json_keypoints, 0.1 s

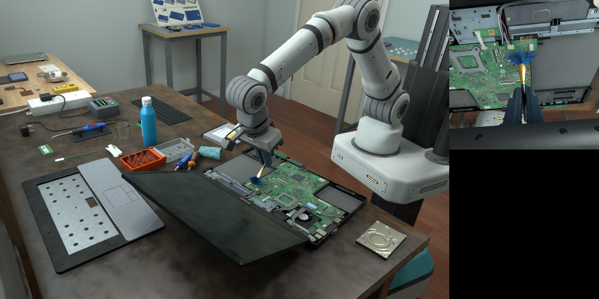R 582 110 80, -38 -15 -91, 35 -93 0, 6. Base. Camera 1002 771 546, -36 -79 -49, -91 40 2
{"arm": {"points": [627.7, 127.4, 189.7, 577.2, 122.0, 80.2, 586.3, 97.9, 80.2]}, "base": [0.0, 0.0, 0.000]}

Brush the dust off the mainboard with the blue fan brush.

{"arm": {"points": [627.4, 127.6, 187.4, 577.9, 119.5, 77.9, 585.0, 100.7, 77.9]}}
